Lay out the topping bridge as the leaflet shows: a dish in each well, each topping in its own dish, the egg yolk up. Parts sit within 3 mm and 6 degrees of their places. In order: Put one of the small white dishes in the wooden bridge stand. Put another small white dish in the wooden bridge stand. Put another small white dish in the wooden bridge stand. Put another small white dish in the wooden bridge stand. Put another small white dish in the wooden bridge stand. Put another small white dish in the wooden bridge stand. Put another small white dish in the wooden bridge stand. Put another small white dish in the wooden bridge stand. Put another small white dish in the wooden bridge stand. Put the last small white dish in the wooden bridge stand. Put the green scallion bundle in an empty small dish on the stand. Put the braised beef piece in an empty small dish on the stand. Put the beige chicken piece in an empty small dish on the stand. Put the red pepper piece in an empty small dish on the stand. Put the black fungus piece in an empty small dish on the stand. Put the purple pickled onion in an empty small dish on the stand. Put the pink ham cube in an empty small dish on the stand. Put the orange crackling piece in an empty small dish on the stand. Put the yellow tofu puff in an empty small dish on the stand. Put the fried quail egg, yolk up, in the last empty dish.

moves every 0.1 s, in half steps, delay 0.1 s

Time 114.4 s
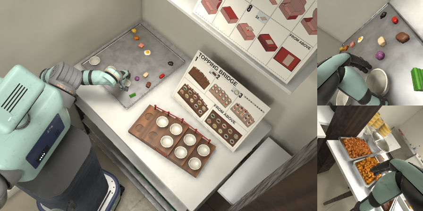C562 R457792274500600501590501456081t513490603i518589604m503589605e382742232 L469854471500600500462500408068t512501604i518420606m503420606e385817452

L500504500
hold
hold
hold
hold
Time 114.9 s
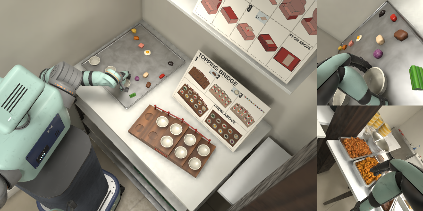C562 R457792274500600501590501456081t513490603i518589604m503589605e382742232 L469856471500600500462500408068t512501604i518420606m503420606e385817452

Lt500494500i500504500m500504500
hold
Lt500494500i500504500m500504500
Lt500495500i500504500m500505500
Lt500495500i500504500m500505500
Lt500495500i500504500m500505500
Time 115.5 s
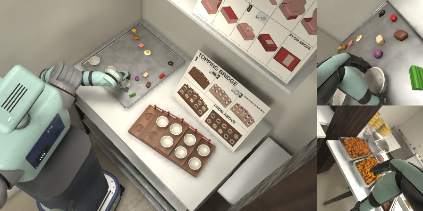C562 R457792274500600501590501456081t513490603i518589604m503589605e382742232 L469856471501600500462500408057t513494604i518425606m503425606e385817452

Lt500495500i500504500m500505500
Lt500500501i500504500m500505500
Lt500499500i500501500m500501499
Lt500493500i500502500
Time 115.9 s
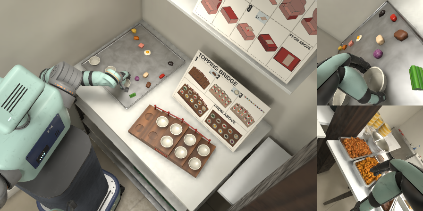C562 R457792274500600501590501456081t513490603i518589604m503589605e382742232 L469856471501600500462500408050t513492605i518429606m503430606e385817452

Lt501488499i500504500m500501499
Lt501487499i500505500m500503500
Li500507500m501505500
L499494502m501506500
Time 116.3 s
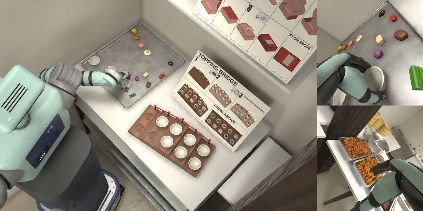C562 R457792274500600501590501456081t513490603i518589604m503589605e382742232 L469856471501600500462500408047t513489605i518429606m503429605e385817452

L499488502t500490499i499508499
L500480500m500506499
L500472500
L503464500e510502507
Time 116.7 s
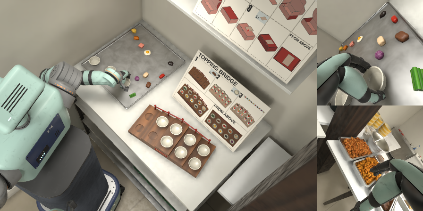C562 R457792275500600501590501456081t513490603i518589604m503589605e382742232 L469854471501600500462500408047t513489605i518430605m503430606e385817452

L510454500502502501500
L526450499500508500500
L548454498500512500500
L565460492500516500500
